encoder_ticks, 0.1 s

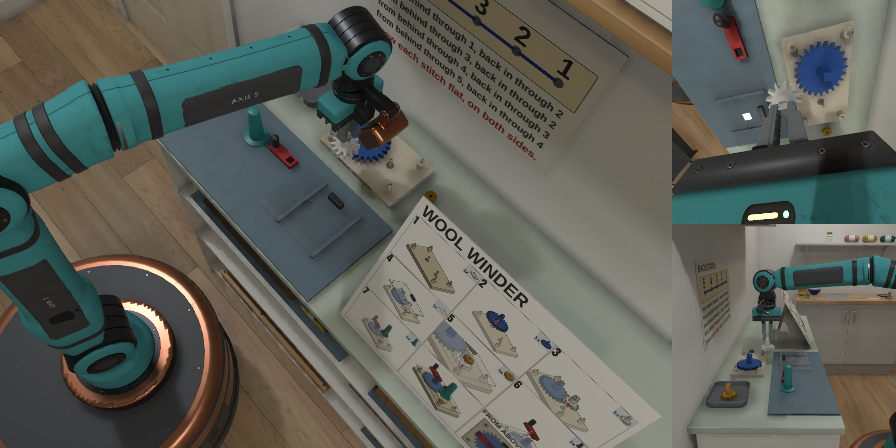R joints -12 -1 97 0 83 76, 637 129 139, -1 0 -100, 90 44 -1, 12. Base. Camera 410 -445 1001, 16 41 -90, 96 -28 4
1906,2042,3156,2052,2997,2916,12,0,0,2048

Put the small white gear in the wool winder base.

1932,2107,3091,2050,2994,2891,0,0,0,2048
